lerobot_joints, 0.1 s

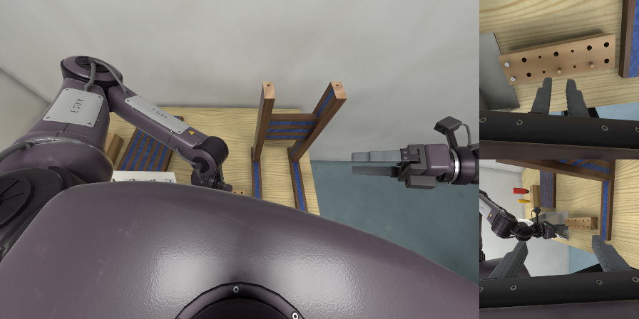R joints 93 105 -89 132 -55 50 -54, 328 -217 384, 3 85 -53, 19 -53 -83, 90. L joints 80 37 -117 137 -72 -30 7, 223 126 126, 1 0 -100, 0 -100 0, 20. Torso joints 758. Base. Camera 113 13 727, 42 11 -90, 25 -97 0
{"right_j1.pos": 93.2, "right_j2.pos": 105.0, "right_j3.pos": -88.9, "right_j4.pos": 131.5, "right_j5.pos": -54.6, "right_j6.pos": 49.6, "right_j7.pos": -54.0, "right_grip.pos": 82, "left_j1.pos": 79.9, "left_j2.pos": 36.8, "left_j3.pos": -116.9, "left_j4.pos": 137.1, "left_j5.pos": -72.0, "left_j6.pos": -30.1, "left_j7.pos": 7.2, "left_grip.pos": 18, "t1.pos": 758.0, "forward.pos": 0.0, "left.pos": 0.0, "turn_left.pos": 0.0}

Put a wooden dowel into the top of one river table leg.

{"right_j1.pos": 94.5, "right_j2.pos": 104.2, "right_j3.pos": -82.1, "right_j4.pos": 134.8, "right_j5.pos": -66.1, "right_j6.pos": 46.5, "right_j7.pos": -46.0, "right_grip.pos": 82, "left_j1.pos": 78.0, "left_j2.pos": 36.6, "left_j3.pos": -118.0, "left_j4.pos": 134.8, "left_j5.pos": -70.2, "left_j6.pos": -31.6, "left_j7.pos": 5.1, "left_grip.pos": 18, "t1.pos": 758.0, "forward.pos": -0.1, "left.pos": -0.1, "turn_left.pos": 0.0}
